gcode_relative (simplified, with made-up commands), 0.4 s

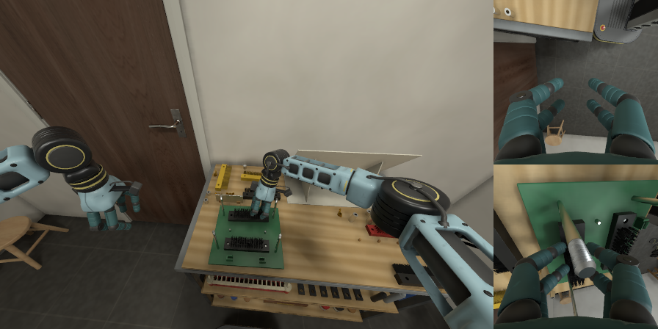R 490 -8 85, -22 22 -95, -97 0 22, 25, tips 19 -21 131, 19 21 130, -19 16 130, -19 -18 130. L 349 348 234, 0 0 -100, -99 -11 0, 34, tips 19 25 131, 19 -25 131, -19 -25 130, -19 25 131. Base. Head 4 41. Camera 137 8 627, 75 5 -66, 7 -100 0

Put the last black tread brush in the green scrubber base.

T1 G91 G1 X-0.3 Y-0.2 Z-8.9 A0.0 B0.0 C0.0 S10.3
